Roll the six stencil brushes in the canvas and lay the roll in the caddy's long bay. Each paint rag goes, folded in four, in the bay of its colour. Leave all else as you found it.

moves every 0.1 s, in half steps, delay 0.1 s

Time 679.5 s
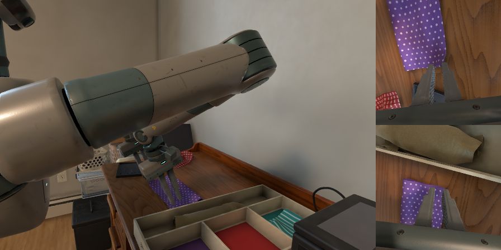C510 R491594419529594517420534450016e527486360 L459594470531594513420533450016e379515520

R497470496491500516500 L498468495493498517500
R496474498493500512500 L497476496495498513500
R497486496 L499486497
L501492498
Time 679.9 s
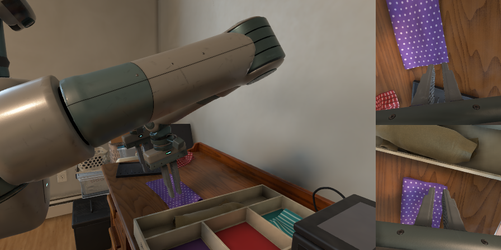C510 R490588418518598511417522448016e528482354 L458588469520598509417522448016e383508519

R499498497
hold
hold
R502496501499506502530 L499496497498494499530
R505492503500514504500 L497492496496488500500
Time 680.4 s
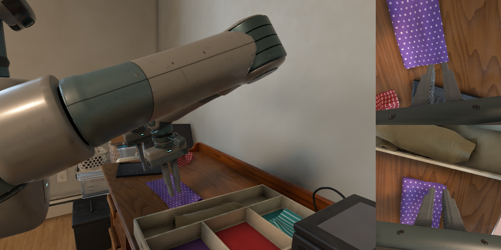C510 R490588418518598511417521448016e528482354 L459588469519598509417521448016e383507519

R511488506499522506500 L496488495496478500500
R514486508498530508500 L496486495494472499500
R518486510499536511500 L498484492494464499500
R519484511498540512500 L498484492492460498500
